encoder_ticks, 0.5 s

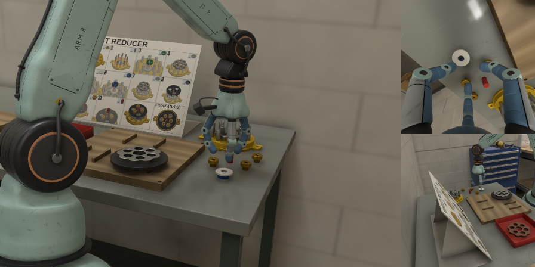R joints 53 10 111 12 52 -64, 257 -335 59, 1 0 -100, 100 8 1, 50, tips 0 -33 146, 28 17 146, -28 16 146. Torso joints 154. Base. Camera -703 -244 409, 95 -3 -31, -1 -100 6
2647,2166,3308,2183,2639,1317,50,0,-33,146,28,17,146,-28,16,146,154,0,0,2048

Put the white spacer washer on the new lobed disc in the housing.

2668,2157,3350,2187,2615,1289,50,0,-33,146,28,17,146,-28,16,146,154,0,0,2048
